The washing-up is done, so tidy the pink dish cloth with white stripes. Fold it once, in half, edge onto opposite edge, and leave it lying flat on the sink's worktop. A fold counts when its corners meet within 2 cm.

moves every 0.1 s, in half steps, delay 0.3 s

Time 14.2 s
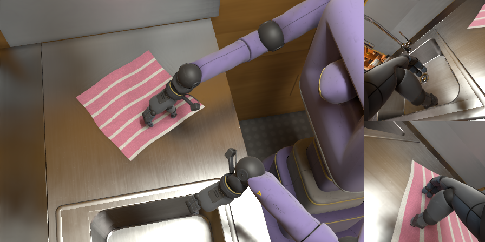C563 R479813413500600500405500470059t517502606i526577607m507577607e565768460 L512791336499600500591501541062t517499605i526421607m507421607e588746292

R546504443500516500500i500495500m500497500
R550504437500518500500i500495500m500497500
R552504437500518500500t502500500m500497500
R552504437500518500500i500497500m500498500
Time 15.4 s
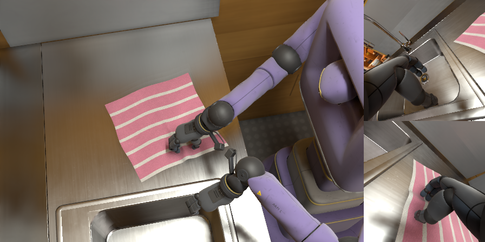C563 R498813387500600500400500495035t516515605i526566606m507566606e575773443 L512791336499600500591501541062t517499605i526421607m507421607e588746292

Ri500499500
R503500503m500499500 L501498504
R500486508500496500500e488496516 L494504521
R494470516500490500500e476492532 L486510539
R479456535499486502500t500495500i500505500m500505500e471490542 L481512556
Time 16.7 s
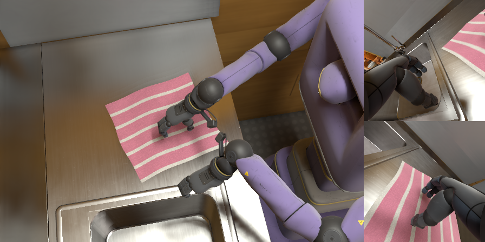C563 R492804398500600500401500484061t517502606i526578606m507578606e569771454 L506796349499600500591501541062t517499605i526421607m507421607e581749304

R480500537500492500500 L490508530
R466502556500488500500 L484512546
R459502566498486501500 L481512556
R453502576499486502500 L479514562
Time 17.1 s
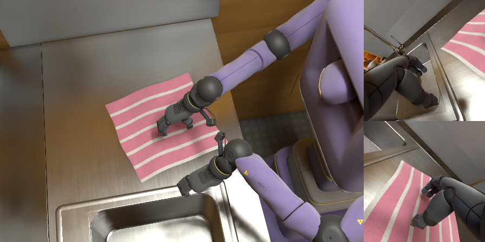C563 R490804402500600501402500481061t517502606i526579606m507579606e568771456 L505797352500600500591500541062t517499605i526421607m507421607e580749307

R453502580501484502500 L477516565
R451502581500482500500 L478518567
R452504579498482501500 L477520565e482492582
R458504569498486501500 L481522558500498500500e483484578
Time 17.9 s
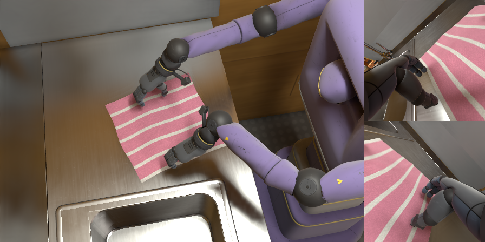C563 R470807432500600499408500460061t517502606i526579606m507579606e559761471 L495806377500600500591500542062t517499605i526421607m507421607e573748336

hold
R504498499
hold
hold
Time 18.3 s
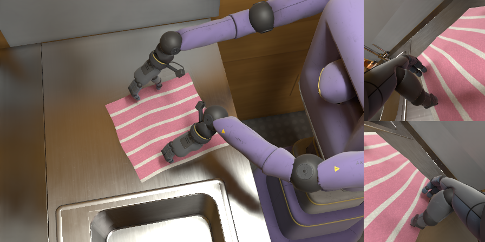C563 R467808436499600500409499458061t517502606i526579606m507579606e558759471 L493808381499600500591501542062t517499605i526421607m507421607e572748341

hold
L503496497
R505496496 L505496494
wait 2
R504496499
hold
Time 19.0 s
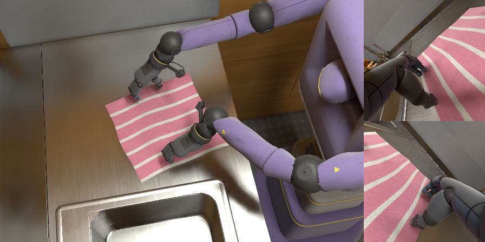C563 R467807436499600500409499458061t517502606i526579606m507579606e558760471 L494807380499600500591501542062t517499605i526421607m507421607e572748341

R502504499 L504504499
R502516499 L502516499
R502520499 L502522501
R502518499 L502520501
R502512499 L502514499
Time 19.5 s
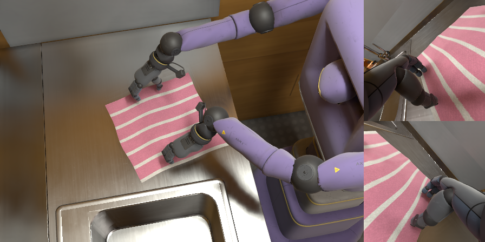C563 R467809436499600500409499458061t517502606i526579606m507579606e558760471 L494809380499600500591501542062t517499605i526421607m507421607e573748342

R502508499
R500506500 L505508496
R500506500 L505506496
Lt500499501
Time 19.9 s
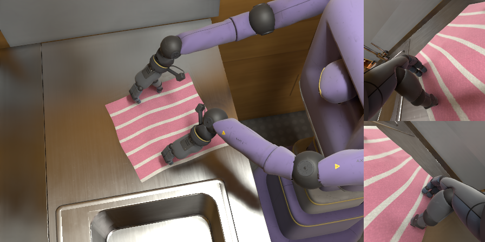C563 R467813436499600500409499458062t517501606i526579606m507579606e557759469 L493811380498600500591502542062t516499605i526422607m507422607e573749344

R504506501 L505504496
Rt499503500
L503504497499500498500
R504506501500500500500t499504500 Lt500501500i500501500
Lt500496500i500504500m500502500
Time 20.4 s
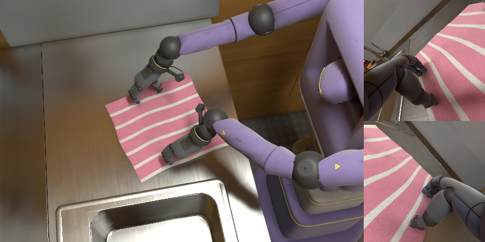C563 R467813436499600500409499458064t517499605i526579606m507579606e557759469 L493811380499600500591501542062t517498606i526421607m507421607e573749344

Rt499505501 Lt500491500i500508500m500504500
Lt500487500i500510499m500505500
Lt500490500m500504500
Lm500503500
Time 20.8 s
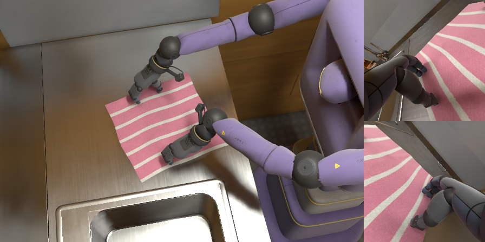C563 R467813436500600499409500458063t517500605i526579606m507579606e557759468 L493811380499600499591501542060t517498606i526422607m507422607e573749344

Rt500505500 Lt501496500i500504500m500502500
Rt500507500i500495500m500495500 Lt501496499i500504500m500502500
R504504501502500499500t500506500 L503504497t501490499i500507499m500504500
R504504501501500498500t500506500i500495500m500495500 L503502497499500502500t501485498i500511498m500506499
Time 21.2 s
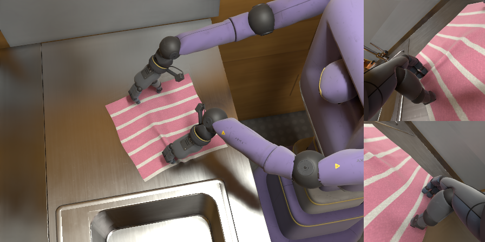C563 R467813436500600500409500458062t517501606i526579606m507579606e557759468 L493811381500600500591500542046t516491606i526429606m507429606e573749344

Rt500505500i500495500m500495500 Lt501486498i500511498m500506499
R506502500t500505500i500495500m500495500 Lt501488498i500511498m500506500
Rt500505500i500495500m500495500 Lt501491498i500509498m500505500
Rt500505500i500495500m500495500 Lt500493499i500509499m500504501
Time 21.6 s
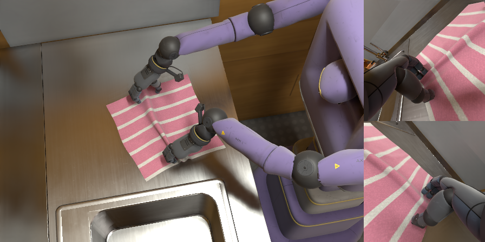C563 R466813436501600500409501458053t517506605i526574606m507574606e556758468 L493811381499600499591501542029t517481605i526436605m507436605e573749344

Rt500505500i500495500m500495500 Lt500494499i500507499m500503501
Ri500495500m500495500 L504500499t500495499i500507499m500502501
Rt500504500i500495500m500495500 Lt500495499i500507498m500502500
Rt500504500i500495500m500496500 L504502499t500496499m500502500
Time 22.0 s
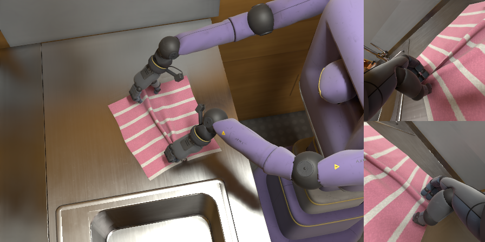C563 R466813436501600500409501458043t517510605i526569606m507569606e557758468 L493811380499600499591501542010t518470603i526445604m507445604e573749344

Rt500504500i500496500m500496500 Lt500496500i500506499m500502501
Rt500501500i500496500m500496500 Lt500496499m500501501
Rt500499500i500496500m500496500 Lt500495499i500506499m500501501
Ri500496500m500496500 Lt500494498i500507498m500502500
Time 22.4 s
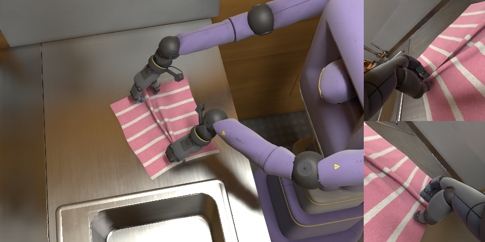C563 R467813436501600500409501458034t517514605i526563606m507563606e557758468 L493812380499600499591502542001t518466602i526449604m507449604e573749344

Ri500496500m500496500
Ri500496500m500496500 Lt501493498m500502500
Ri500496500m500496500 Li500507498
Ri500496500m500496500 L506502498m500502500
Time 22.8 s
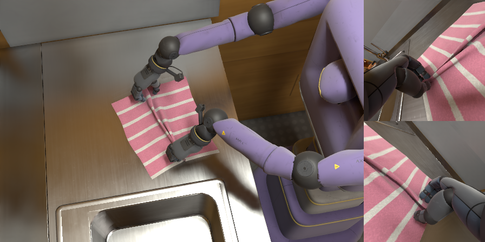C563 R467813436501600500409501458029t517514605i526558606m507558606e556758468 L493811380498600499591502542000t518466603i526451605m507451605e573749344

Ri500496500m500496500 Lt500492497m500503499
R506504500i500496500m500496500 L506502498i500508497m500503499
Ri500496501m500496501
Ri500497501m500497501
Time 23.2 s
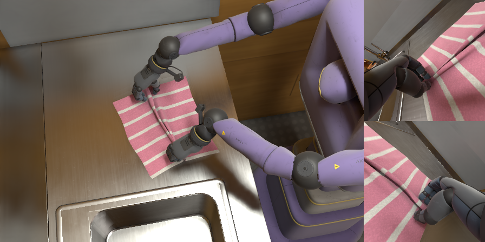C563 R467813436501600500409501458024t517514605i526553606m507553606e556758468 L493811380498600499591502542000t518466603i526451605m507451605e573749344

Ri500496500m500496500
R507504502i500495500m500495500 Lm500503499
hold
Ri500496500m500496500
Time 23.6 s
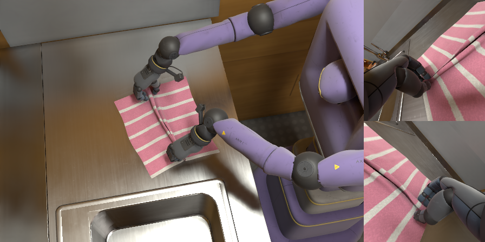C563 R467813436501600500409501458020t517513605i526549606m507549606e557758468 L493811380498600499591502542000t518466604i526451605m507451605e573749343

Ri500496500m500496500
Rt500508500i500499500m500501500
Rt500514498i500496498m500499499
Rt501520497i500493496m500497498
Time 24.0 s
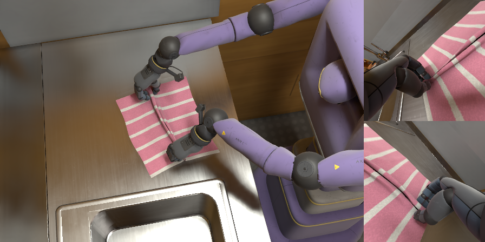C563 R467813436501600500409501458013t517514605i526543606m507543606e557758468 L493811380498600499591502542000t518466604i526451605m507451605e573749343

Rt501518496i500491495m500495498
L504500499
R504500499i500492496m500496499
Ri500491496
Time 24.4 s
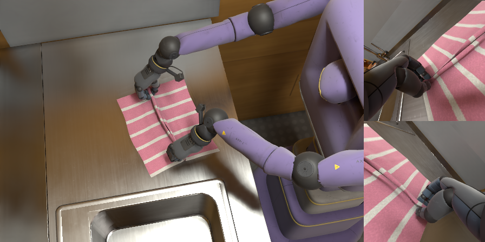C563 R467813436501600500409501458000t517526604i526540605m507540605e557758468 L493811380498600499591502542000t518466604i526451605m507451605e573749343

R504498501t501512497m500495499
L504498499
Rt501513497
Rt501514496
R504500501
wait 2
R504478499 L502478499
R506458498 L502456501e485474484
R505446496 L501444502t501491497e482468482
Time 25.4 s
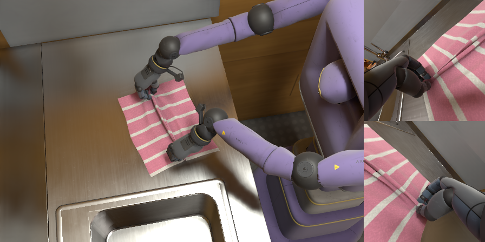C563 R467813436501600500409501458000t517526605i526539606m507539606e557759469 L493811380499600499591501542000t518466604i526451605m507451605e573749343

R505448496 L502450501m500503499e488476489
R503464497 L502468499
L502486499i500508497
hold
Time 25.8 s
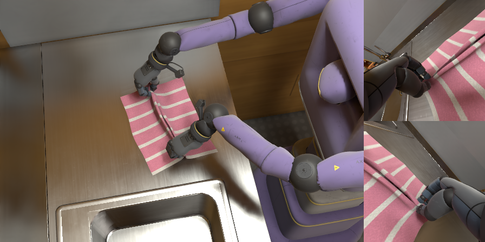C563 R467805435501600500409501458000t517526605i526539606m507539606e557759471 L493803381499600499591502542000t518466604i526452605m507452605e571744339

Lm500504499
R503496497 Lt500490497
hold
Li500508496
Lt501489496i500509496m500505498
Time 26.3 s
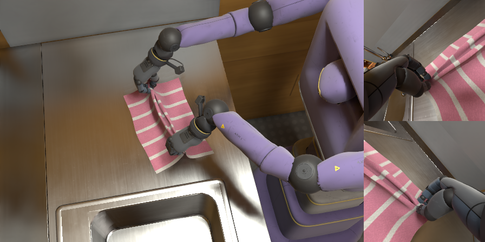C563 R467802435501600500409501458000t517526605i526539606m507539606e557758472 L493800381499600499591501542000t518466604i526452606m507452606e570744339

hold
R502488499499500504500 L501488498499500502500
R498470499498500509500 L497470497498500507500
R493452498496500514500 L491452496497500511500
R486438496492500517500 L486438494494500516500
R478434496491502519500 L477434492493500519500
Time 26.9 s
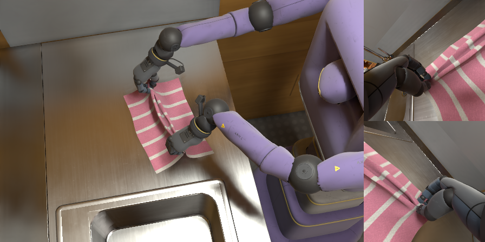C563 R467801435499600500409499458000t517526605i526539606m507539606e557758472 L493799381498600498591503542000t518466604i526452606m507452606e570743339

R469434494491502519500 L468436491492500517500
R462440492491500519500 L460442491492500517500
R457446490493500519500 L455446490493502519500
R457454490494500516500 L455454490492502517500
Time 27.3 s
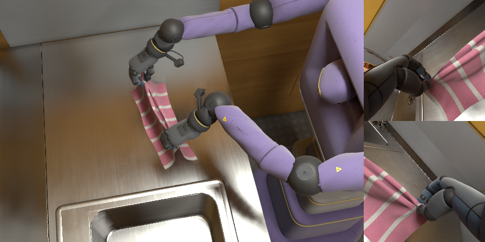C563 R461787434485599493410484459000t517526605i526539606m507539606e556757474 L487785380485599493590516541000t518466604i526452606m507452606e568738337

R461460488493500512500 L460460491494500514500
R490476501495500510500 L490478501495500510500e498486513
R537498518498500507500 L536498517498500507500e500504485
R570520534500502506500 L571520529497500505500e505522476
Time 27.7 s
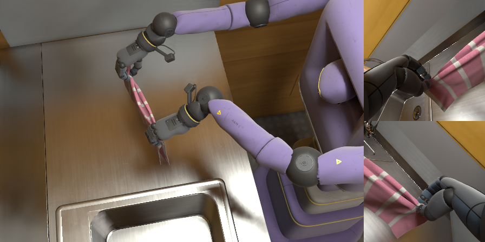C563 R451778432474596488413471460000t517526605i526539606m507539606e552751470 L477776378474596488587529540000t518466604i526452606m507452606e567733342

R582534537498502507500 L583536534497500505500
R577546534497500505500 L578546533498500507500
R567554530497500505500 L569552530498500507500
R564558527497500505500 L564558527497500505500
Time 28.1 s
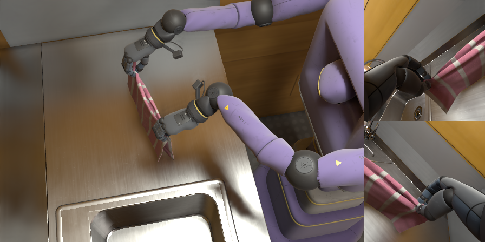C563 R460780437469594487414467461000t517526605i526539606m507539606e558759477 L485778382470594486586533539000t518466604i526452606m507452606e567735338

R562558528498500507500 L562558528499500504500e525552514
R562558528498500507500 L564560527497500505500e530558516
R562560526498500507500 L564558525498500507500e537564518
R557556525497500505500 L559554524498500507500e535556521
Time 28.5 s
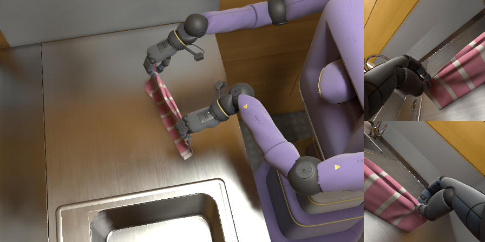C563 R476793444465592485416462462000t517526605i526539606m507539606e577772490 L501792390465592485584538538000t518466604i526452606m507452606e572747339

R552544522497500505500 L552544522497500505500e535548521
R545532520 L545532518497500505500e530540518
R538522516499500502500 L538520516
R526510509 L526510509
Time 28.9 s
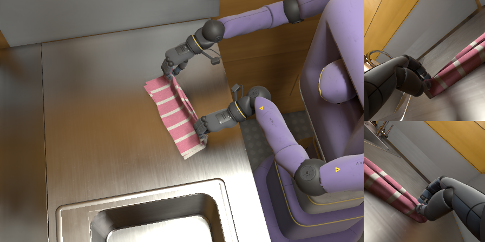C563 R488805449461591483417458463000t517526605i526539606m507539606e591777496 L513803395461590482582543537000t518466604i526452606m507452606e579759343

L513504502
R504498499
hold
hold
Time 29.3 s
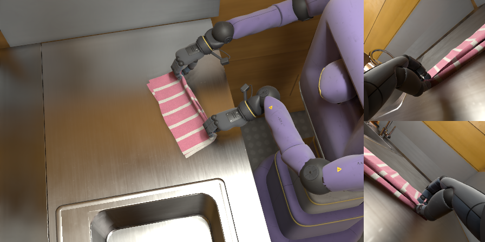C563 R493809452460590482418456463000t517526605i526539606m507539606e597778499 L518807398460590482582544537000t518466604i526452606m507452606e582763345

hold
R502494499m500496498 L504494499
R502492499t500511497i500497497m500500499 L502492499t500494498i500505497m500502499
R502492499501500502500t500497500i500515501m500516501 L501492498t499509501i500491500m500490501
Rt499489501i500525501m500527502 Lt499518501i500484500m500483500
Rt499486501i500522501m500522501 Lt499520501i500483500
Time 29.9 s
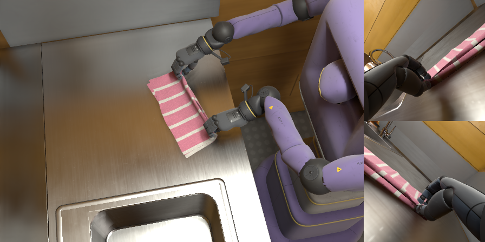C563 R493808452460590482418457463000t517526605i526539606m507539606e597778499 L518806398460590482582544537000t518466604i526452606m507452606e582762344

Rt500490501i500513500m500513500 Lt500513500i500490500m500490500
Rt500496500i500505499m500505499 Lt500505500
Li500499500m500499500
hold
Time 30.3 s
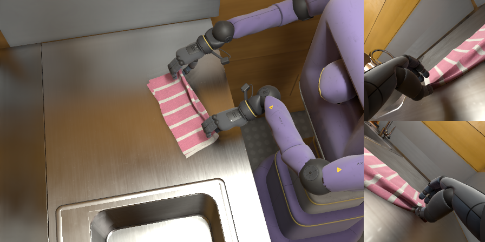C563 R493808452460590482418456463030t516517606i526563607m507563607e597778499 L518806398460590482582544537031t517482605i526436606m507436606e582762344

R503496497t500496500i500504500m500504500 Lt500504500i500496500m500496500
R506490498501500498500t500495500i500504500m500504500 L506492500501500498500
R511480501502500493500t500495500i500505500m500505500 L511482503503500495500t500506500i500495500m500495500
R516456506505500488500t500494500i500506500m500506500 L516458504505500490500t500506500i500494500m500494500
R521434508508500483500 L518434505508500483500t500505500
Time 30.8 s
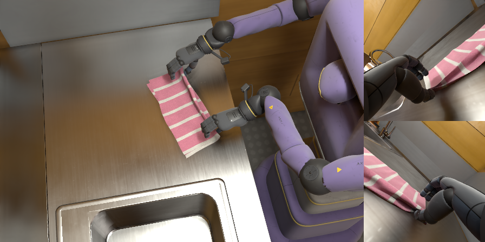C563 R493808452460590482418456463039t517513606i526567606m507567606e597778499 L518806398460590482582544537039t517487605i526432606m507432606e582762344

R519422507510500483500t500492500i500507500m500507500 L518422505509500481500t500508500i500493500m500493500e480474489
R516420504509498481500t500495500i500505500m500505500 L516422504509500481500t500505500i500496500m500496500e472460491
R513420500509498481500t500491500i500508500m500508500 L511420501507500481500t500508500i500492500m500492500e464446492
R508422500508500483500t500495500i500505500m500505500 L506422500508500483500t500505500i500495500m500495500e460438493
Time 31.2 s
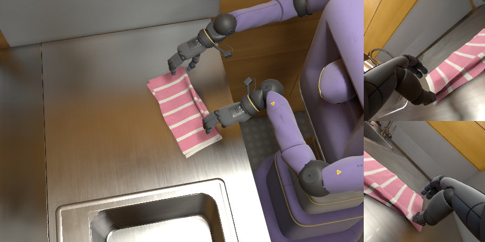C563 R496798454469594486414466462051t516507606i526574606m507574606e594774503 L522796399469594486586534539052t516493605i526426606m507426606e579759342

R506438498505500488500t500491500i500509500m500509500 L504440501507500488500t500509500i500491500m500491500e467444493
R504456499504500491500 L504460499504500491500e478456496
R504478499 L503478497e489476499
Le496492501
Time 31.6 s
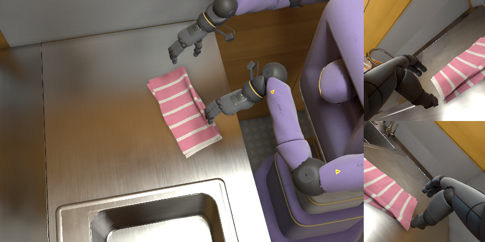C563 R498782455481598492411479460068t516498606i526582606m507582606e585768505 L523780400481598492589521540068t516502606i526418606m507418606e572747339

hold
R501496498 L502498499
hold
hold
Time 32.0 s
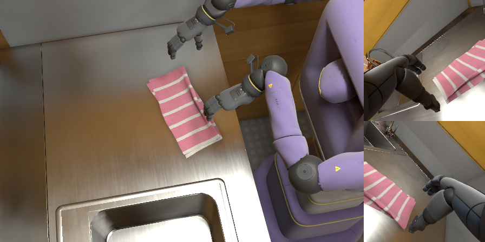C563 R499779455484599493410483460079t516493605i526587606m507587606e584767506 L524777400484598493590517540079t516507605i526413606m507413606e571744339

hold
hold
L502498499
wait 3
R505500494502492499500t500503501i500498500m500499500
R505504490502484499500t500508502i500495501m500497501
R504508486502478499500t500503500i500498500m500499500
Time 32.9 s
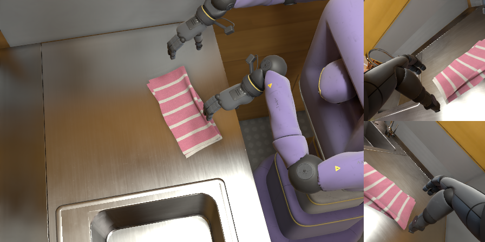C563 R498779455484598493410483460079t516493605i526587606m507587606e583767505 L524777401484598493590518540079t516507605i526413606m507413606e571744339

R505510482504474499500t500506501i500495500m500498500
R506510479504470499500t500511501i500492500m500496500
R508512479504468499500t500499500i500499500m500499500
R508510479504466499500t500504500i500495500m500498500
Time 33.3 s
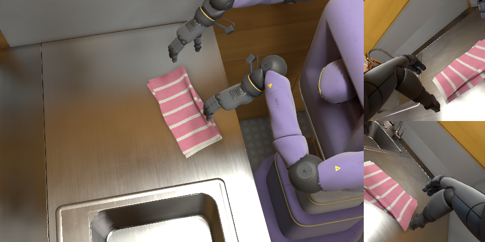C563 R499780453485599492415484450072t516498607i526585607m507585607e583766506 L524777401484598493590518540079t516507605i526413606m507413606e571744339

R508508479504466499500t500494499i500502500m500502500
R506508479504466499500t500495499
R508510477504466499500
R508508477504466499500
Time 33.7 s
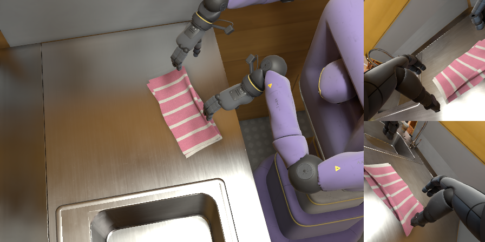C563 R500783449488599492428486432064t516502607i526582607m507582607e580764506 L524777401484598493590518540079t516507605i526413606m507413606e571744339

R508510479506466498500
R506510479504466499500
R508510477503466497500
R508512477503466497500
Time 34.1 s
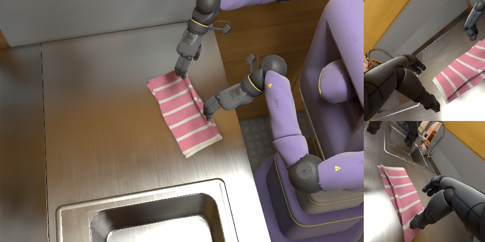C563 R501786444492599493450490414070t516497606i526583607m507583607e575762503 L524777401484598493590518540079t516507605i526413606m507413606e571744339

R508514479506466498500
R508516479506468498500
R506518479504468499500
R508522477504466499500
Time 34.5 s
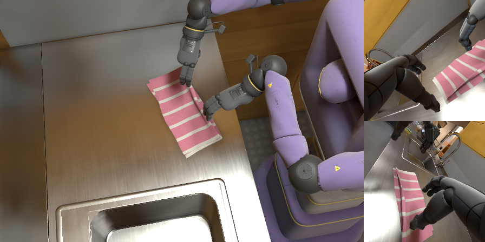C563 R502789440495600494474493404070t516497606i526583607m507583607e570761499 L524777401484598493590518540079t516507605i526413606m507413606e571744339

R508524477504466499500
R508526477504466499500
R506528479504468499500
R507528481504472499500
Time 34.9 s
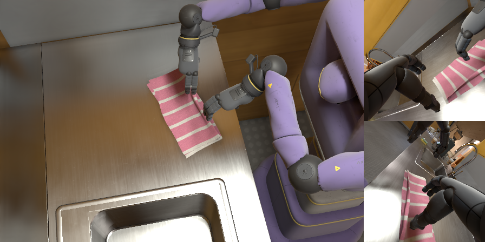C563 R504794436498600496499496400070t516497606i526583607m507583607e565760492 L524777401484598493590518540079t516507605i526413606m507413606e571744339

R508526483504476499500
R507522488504480499500
R505516490502486499500
R504508493500492500500
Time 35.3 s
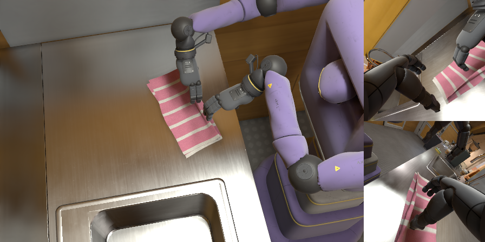C563 R505801432500600498521498402070t516497606i526583607m507583607e561759485 L524777401484598493590518540079t516507605i526413606m507413606e571744339

hold
hold
hold
R502500499
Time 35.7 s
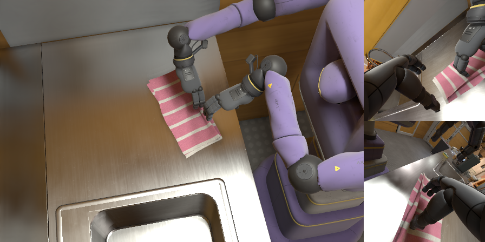C563 R505804430500600499530499405070t516497606i526583607m507583607e560759482 L524777401484598493590518540079t516507605i526413606m507413606e571744339

R504508501
R508512500
R511512503
R514512504
R514512504
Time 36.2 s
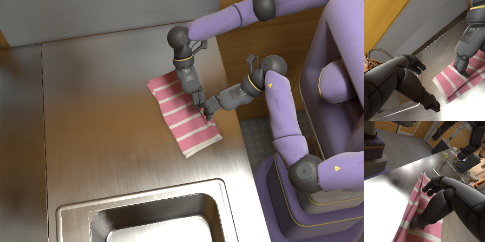C563 R505806431500600499530499405070t516497606i526583607m507583607e561760483 L524777401484598493590518540079t516507605i526413606m507413606e571744339

R511514503
R507514502
R504512499t501506501i500496500m500498500
R504508499t501512501i500491500m500496500
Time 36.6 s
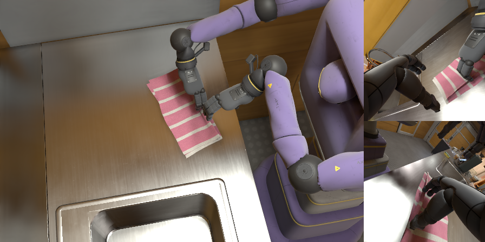C563 R508809432500600499530499405070t516497606i526583607m507583607e563762484 L524777401484598493590518540079t516507605i526413606m507413606e571744339

R504506499t501514501i500489500m500495500
R504506499t500509500i500492500m500497500
R503504497t500503499m500498499
R503506497t500500499i500497499
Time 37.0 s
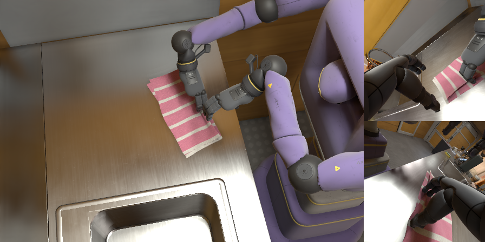C563 R508812432500600499530499405059t517505607i526579607m507579607e563762484 L524777401484598493590518540079t516507605i526413606m507413606e571744339

hold
Ri500498500m500499500
R504504499500500500500
hold
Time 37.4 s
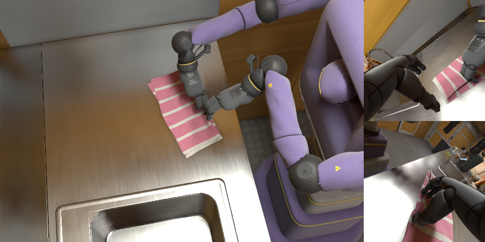C563 R508812432500600499530499405052t517507606i526574607m507574607e563762483 L524777401484598493590518540079t516507605i526413606m507413606e571744339

Rt499501500
hold
Rt499500500
R502488499
R502472499
